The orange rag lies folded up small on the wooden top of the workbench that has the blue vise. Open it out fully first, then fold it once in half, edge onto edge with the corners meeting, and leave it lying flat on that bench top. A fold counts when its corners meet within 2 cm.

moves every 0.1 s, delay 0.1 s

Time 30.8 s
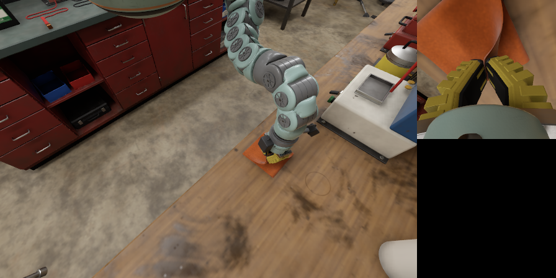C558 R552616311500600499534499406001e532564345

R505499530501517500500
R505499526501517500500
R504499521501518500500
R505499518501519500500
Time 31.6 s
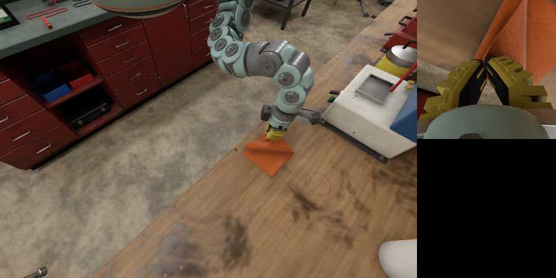C558 R557615329500600500483499402001e523567352

R511500514500519500500
R513500512500518500500e507500503
R514500511501518500500e509497501
R515500509501519500500
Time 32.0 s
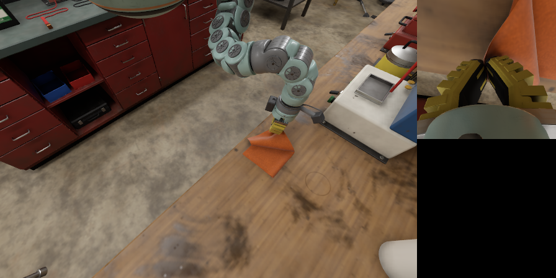C558 R561615335500600499457499410000e525568354

R516500508500519500500
R517501507500518500500e513500502
R518502506500518500500e515497501
R518501504500519500500
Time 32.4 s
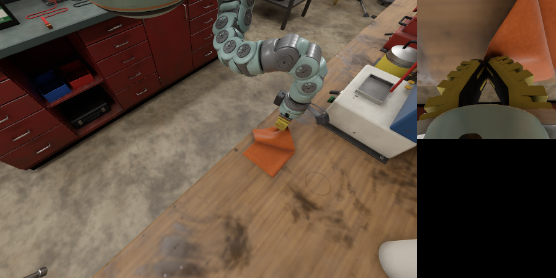C558 R568615338500600500434500424000e531568354

R518501504500519500500
R518502502499518500500
R518504502499518500500
R517504500499518500500
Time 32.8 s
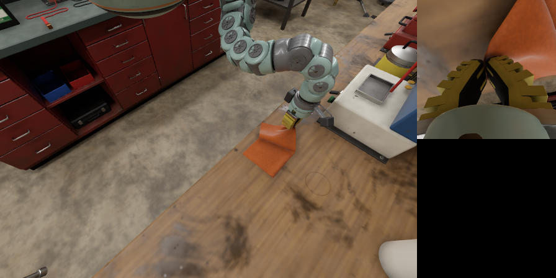C558 R576616340499600500417500445000e538568355

R517504498500518499500
R517505496500519499500
R517505495499519500500
R517506494499517500500
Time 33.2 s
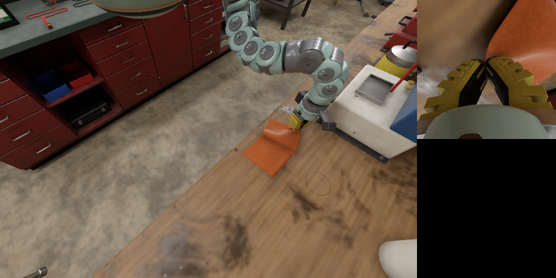C558 R583618339500600501405500469000e545569356

R516506492499515500500
R516506491499513500500
R515505491499511500515e523492507
R509504495499507500500e515494505
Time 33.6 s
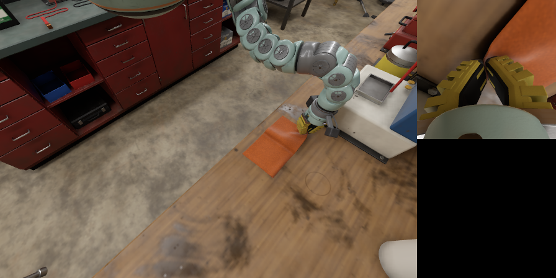C558 R590621336500600500400500490000e555568358

Re505497502
hold
R500501500
hold
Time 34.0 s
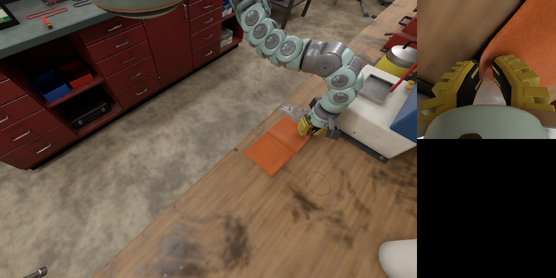C558 R591622335500600500400500494018e559567360

hold
hold
R498489499500499500500
R495479498500498500504
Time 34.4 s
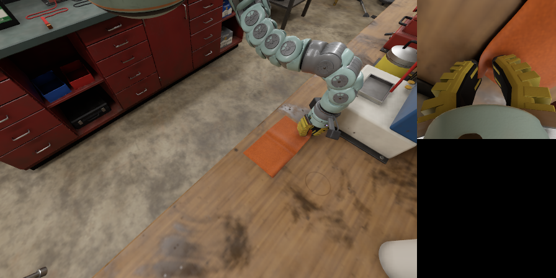C558 R591621335500600500400500494017e559567360

R487475493500494500500
R476478490501490500507
R462487485501486500500
R452497481501483500500
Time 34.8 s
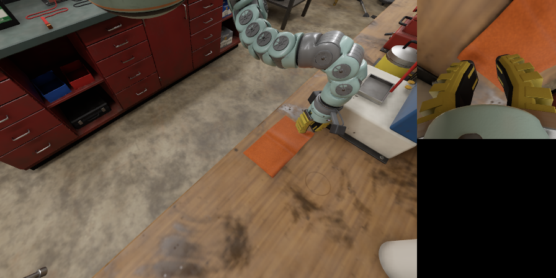C558 R584612332500600499401500484026e552563356

R446504479501481501500
R447504479501481500505
R448504479501481500500
R447504479501481500500
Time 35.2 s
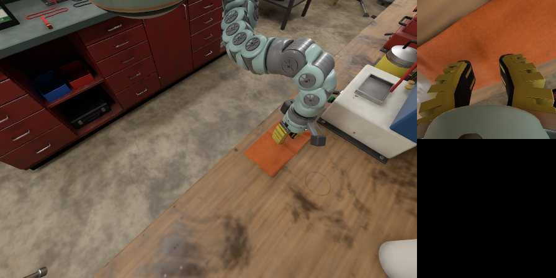C558 R563613323500600500409500458032e534562350

R450503480500482500500
R455502481500483500503
R465502485500486500500
R475501489500490500500
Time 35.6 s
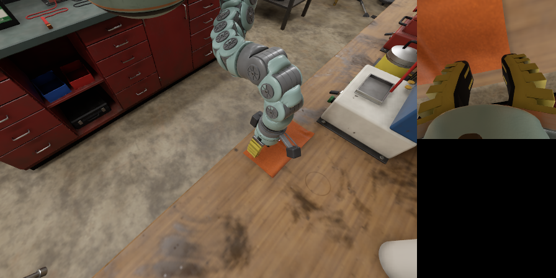C558 R543614314500600500422500437037e521562348

R487501495
hold
hold
R500500500
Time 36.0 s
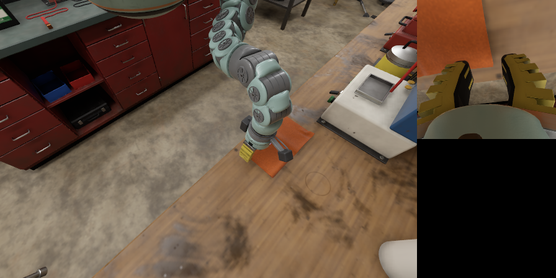C558 R538614312500600500426500432037e518562348

R500501500
R500506500
R500512501501500499500
R499516501502500498500
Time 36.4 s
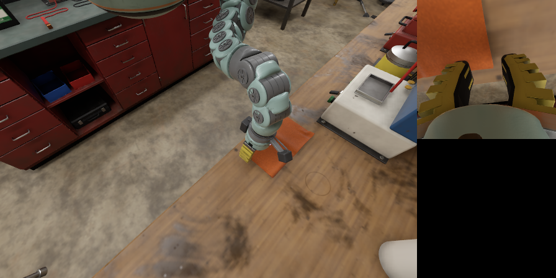C558 R538616312500600500426500432037e518562348

R499516500
R500515500501500499500
R500513500501500499500
R500508500
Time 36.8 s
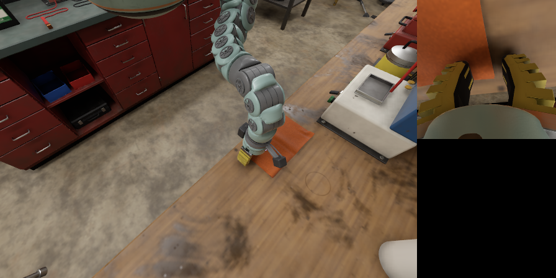C558 R538623312502600503426504432037e519566348

hold
hold
hold
R501503501500500499476
hold
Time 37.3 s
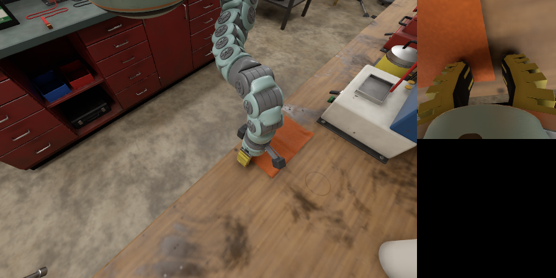C558 R538623312503600503426504433037e520567348

hold
hold
hold
hold
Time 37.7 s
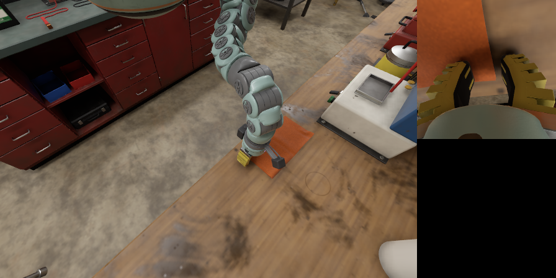C558 R538623312503600503426504433033e519567348

hold
R501502502501499500494
hold
hold
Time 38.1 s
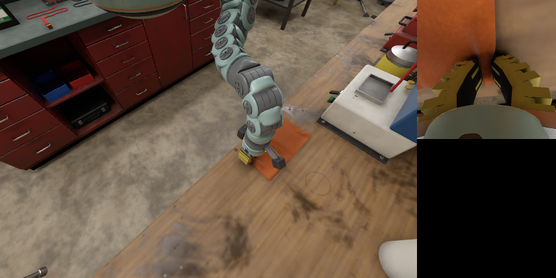C558 R538623312504600503427505432013e520567348

hold
R499499501
R499497501500501501494
R499498501500501500494
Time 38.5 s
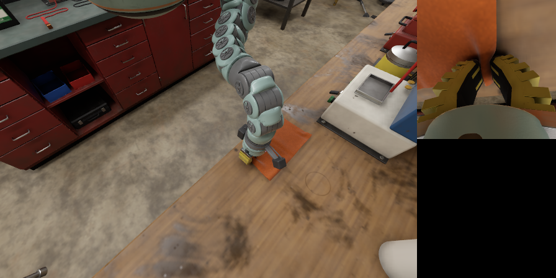C558 R538623312504600503427505432013e520567348

R500499500500500500500
R500500500
Re497504499
hold
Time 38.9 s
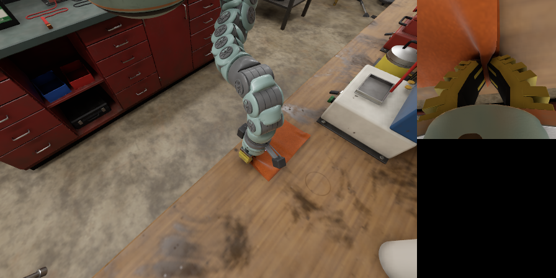C558 R538622312503600503426505432006e519566348

hold
hold
hold
hold
